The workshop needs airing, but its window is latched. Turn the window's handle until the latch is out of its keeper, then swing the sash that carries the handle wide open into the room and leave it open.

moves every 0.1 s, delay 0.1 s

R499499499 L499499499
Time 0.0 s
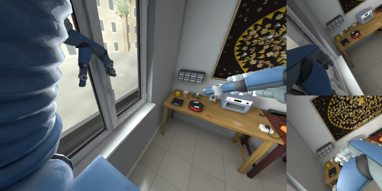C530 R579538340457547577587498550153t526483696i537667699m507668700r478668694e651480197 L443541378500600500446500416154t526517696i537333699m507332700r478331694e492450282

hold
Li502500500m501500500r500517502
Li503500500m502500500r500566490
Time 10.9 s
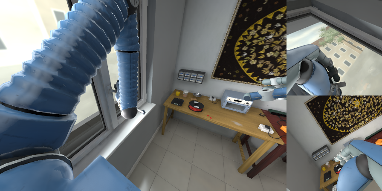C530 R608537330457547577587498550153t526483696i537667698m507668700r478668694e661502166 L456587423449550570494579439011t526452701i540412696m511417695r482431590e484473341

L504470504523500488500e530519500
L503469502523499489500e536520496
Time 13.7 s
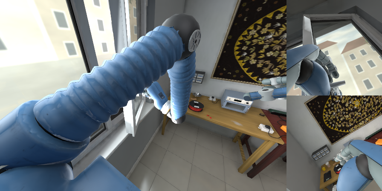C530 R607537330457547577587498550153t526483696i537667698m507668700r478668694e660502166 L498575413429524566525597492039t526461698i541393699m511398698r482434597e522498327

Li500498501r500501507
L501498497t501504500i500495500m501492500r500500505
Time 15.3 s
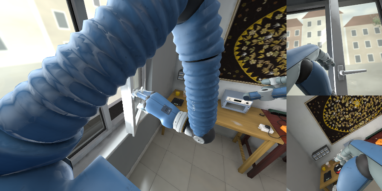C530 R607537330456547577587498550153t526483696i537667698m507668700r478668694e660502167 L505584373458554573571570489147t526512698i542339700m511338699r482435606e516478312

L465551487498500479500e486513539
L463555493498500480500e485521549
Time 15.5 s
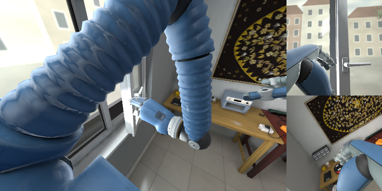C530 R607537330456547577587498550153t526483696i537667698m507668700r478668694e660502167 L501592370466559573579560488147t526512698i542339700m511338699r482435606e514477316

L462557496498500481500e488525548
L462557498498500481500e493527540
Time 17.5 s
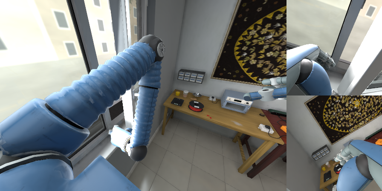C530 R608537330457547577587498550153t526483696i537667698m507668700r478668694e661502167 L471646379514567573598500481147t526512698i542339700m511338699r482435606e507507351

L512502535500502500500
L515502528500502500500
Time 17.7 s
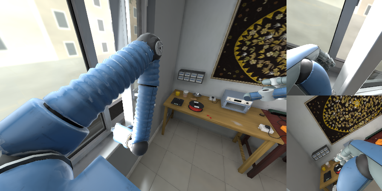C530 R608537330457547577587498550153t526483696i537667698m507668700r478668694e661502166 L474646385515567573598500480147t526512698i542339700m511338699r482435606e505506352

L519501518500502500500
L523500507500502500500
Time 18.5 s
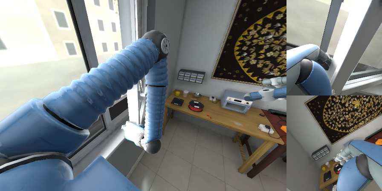C530 R608537330457547577587498550153t526483696i537667698m507668700r478668694e661502166 L494647387519566572597500474148t526512698i542337699m511338699r482435606e510505347

L557500482501509499500e509510498
L558500483501509499500i500503501e510510496
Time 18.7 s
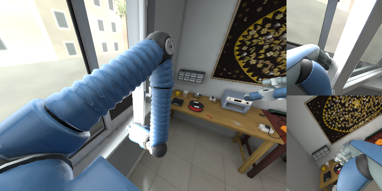C530 R608537330457547577587498550153t526483696i537667698m507668700r478668694e660502166 L503647384522566572595501470148t526511698i542338699m511338699r482435606e513505345

L558500486501509499500e507514501
L559500489501510499500e505514503
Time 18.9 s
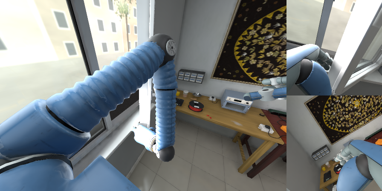C530 R608537330457547577587498550153t526483696i537667698m507668700r478668694e660502166 L513647381525566571594501466147t526511698i542339700m511338699r482435606e514507344

L559500492501510498500e506513501
L559500494501510498500e509512497
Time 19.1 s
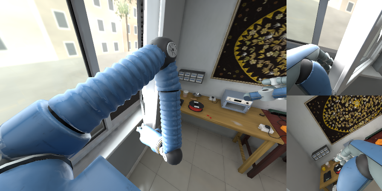C530 R607537330457547577587498550153t526483696i537667698m507668700r478668694e660502167 L523647379528566570592502462147t526511698i542338700m511338699r482435606e515509344

L560499497501510497500e504515503
L561499500501510498500i500503501e503515504
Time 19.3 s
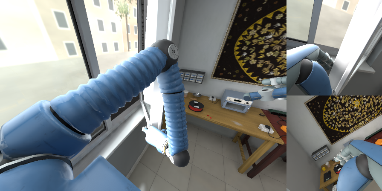C530 R607537330457547577587498550153t526483696i537667698m507668700r478668694e660502167 L534647379532565569590501457147t526511698i542338700m511338699r482435606e517511344

L560499504501510498500
L560499506501511498500e504515503
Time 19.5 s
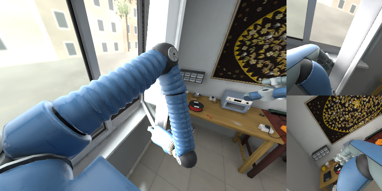C530 R607537330457547577587498550153t526483696i537667698m507668700r478668694e660502167 L544647379535565567588501453147t526511698i542339700m511338699r482435606e517513344

L559499509501511497500e501518507
L558499511501510497500i501502500e501518507
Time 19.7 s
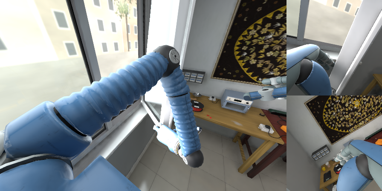C530 R607537330457547577587498550153t526483696i537667698m507668700r478668694e660502167 L555647380539565566586501448147t526511698i542339700m511338699r482435606e518516344

L557499516501510498500
L556498518501510498500
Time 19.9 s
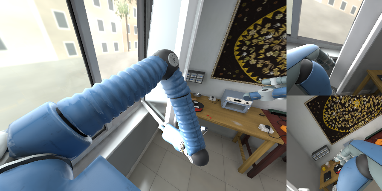C530 R607537330457547577587498550153t526483696i537667698m507668700r478668694e660502167 L565648382542564564583501444147t526511698i542340700m511338699r482435606e518519345

L553497519501510498500
L547497520501510498500
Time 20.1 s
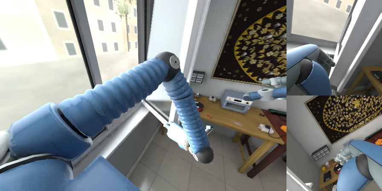C530 R607537330457547577587498550153t526483696i537667698m507668700r478668694e660502167 L575648385545564562580501440147t526511698i542339700m511338699r482435606e520521344

L541498519501509498500e497517509
L534498518501508498500i499500500e493519514
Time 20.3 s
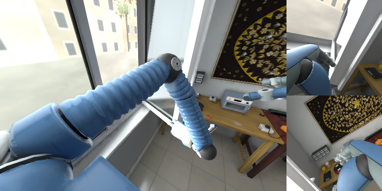C530 R607537330457547577587498550153t526483696i537667698m507668700r478668694e660502167 L583647388549563561577501437146t526511698i542340700m511338699r482435606e521522343

L527499517500506498500i499499500
L521498516500505498500i500498500
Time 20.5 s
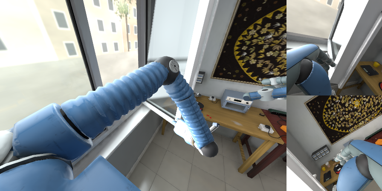C530 R607537330457547577587498550153t526483696i537667698m507668700r478668694e660502167 L590647391551563559575501434146t526511698i542340700m511338699r482435606e520525345

L516499512500504498500i500499500
L512498508501504499500
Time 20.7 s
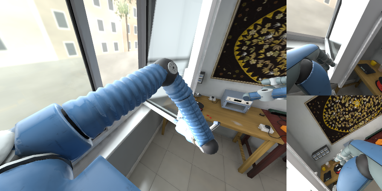C530 R607538330457547577587498550153t526483696i537667698m507668700r478668694e660502167 L594648393553562557573500432147t526512698i542339700m511338699r482435606e519526346

L508498506
L505499504
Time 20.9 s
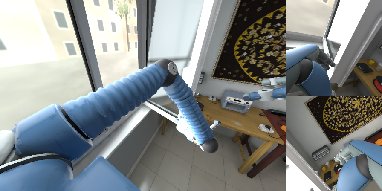C530 R607538330457547577587498550153t526483696i537667698m507668700r478668694e660502167 L596648395554562557572500431147t526512698i542339700m511338699r482435606e519527347

L502499503500501499500
hold
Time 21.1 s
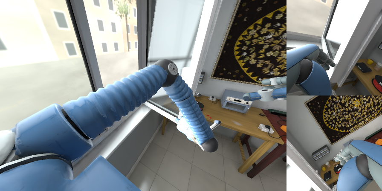C530 R607538330457547577587498550153t526483696i537667698m507668700r478668694e660502167 L597648395555562556571501430147t526512698i542339700m511338699r482435606e519527347

hold
hold
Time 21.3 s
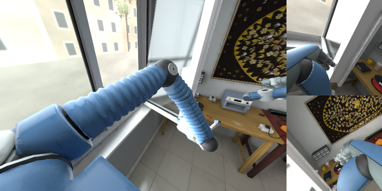C530 R607538330457547577587498550153t526483696i537667698m507668700r478668694e660502167 L598648396555562556571500430147t526512698i542339700m511338699r482435606e519527347

hold
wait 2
L499497500
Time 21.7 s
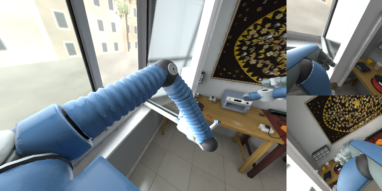C530 R607538330457547577587498550153t526483696i537667698m507668700r478668694e660502167 L597648396555562556571500430147t526512698i542339700m511338699r482435606e519527347

hold
hold
hold
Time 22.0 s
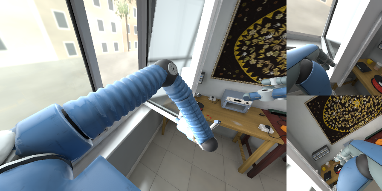C530 R607538330457547577587498550153t526483696i537667698m507668700r478668694e660502167 L598648396555562556571500430147t526512698i541339700m511338699r482435606e519527347

hold
L496498492i501500500
L493496482
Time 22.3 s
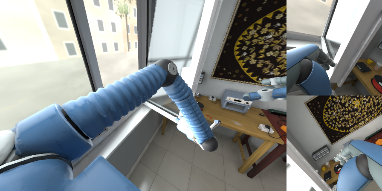C530 R607538330457547577587498550153t526483696i537667698m507668700r478668694e660502167 L598647396555562556571500430147t526512698i541339700m511338699r482435606e519527347

L488494467
L484492456
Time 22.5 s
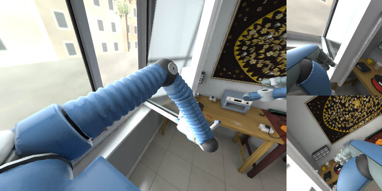C530 R607538330457547577587498550153t526483696i537667698m507668700r478668694e660502166 L597647394556562556571500430147t526512698i542339700m511338699r482435606e519526346

L482492449
L481492447i499500500e503508499
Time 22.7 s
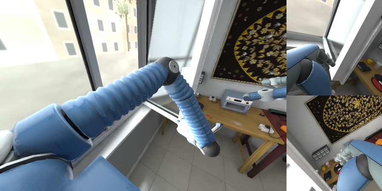C530 R607538330456547577587498550153t526483696i537667698m507668700r478668694e660502166 L595646387556561556571500429147t526512698i542339700m511338699r482435606e520525345

L482492447e502511501
L482493449
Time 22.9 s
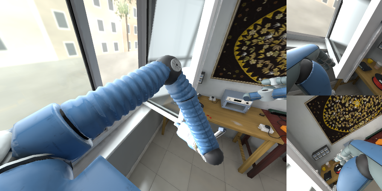C530 R607537330456547577587498550153t526483696i537667698m507668700r478668694e660502167 L592645378556561556571500429147t526512698i542339700m511338699r482435606e521524344

L485494456
L488495465
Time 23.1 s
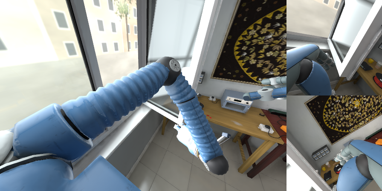C530 R607537330456547577587498550153t526483696i537667698m507668700r478668694e660502167 L589643369555562556571500430147t526512698i541339700m511338699r482435606e521525344

L492496478
hold
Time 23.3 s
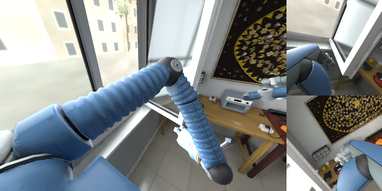C530 R607537330456547577587498550153t526483696i537667698m507668700r478668694e660502167 L587642363556562556571500430147t526512698i541339700m511338699r482435606e523525342

hold
hold
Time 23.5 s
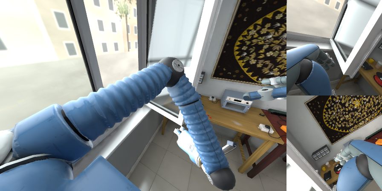C530 R607537330457547577587498550153t526483696i537667698m507668700r478668694e660502167 L586642361555561556571500430147t526512698i541339700m511338699r482435606e523525342

hold
hold
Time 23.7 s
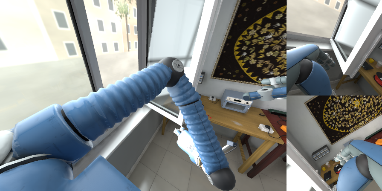C530 R607537330457547577587498550153t526483696i537667698m507668700r478668694e660502167 L586642360555562556571500430147t526512698i541339700m511338699r482435606e523525342

hold
hold
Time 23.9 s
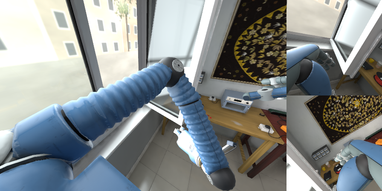C530 R607537330457547577587498550153t526483696i537667698m507668700r478668694e660502167 L586642360555562556571500430147t526512698i541339700m511338699r482435606e523525342

hold
hold
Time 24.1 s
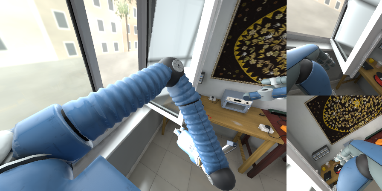C530 R607537330457547577587498550153t526483696i537667698m507668700r478668694e660502167 L586642360555562556571500430147t526512698i541339700m511338699r482435606e523525342

hold
hold
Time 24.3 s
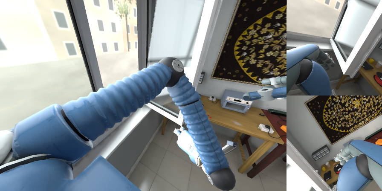C530 R607537330457547577587498550153t526483696i537667698m507668700r478668694e660502167 L586642360555562556571500430147t526512698i541339700m511338699r482435606e523525342

hold
hold
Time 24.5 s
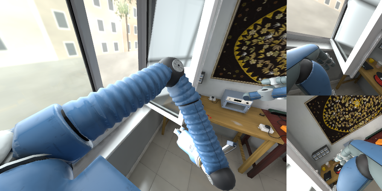C530 R607537330457547577587498550153t526483696i537667698m507668700r478668694e660502167 L586642360555562556571500430147t526512698i541339700m511338699r482435606e523525342

hold
hold
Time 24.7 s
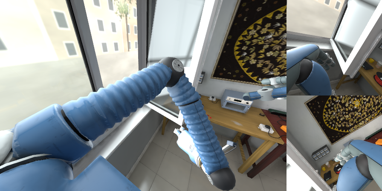C530 R607537330457547577587498550153t526483696i537667698m507668700r478668694e660502167 L586642360555562556571500430147t526512698i541339700m511338699r482435606e523525342

done
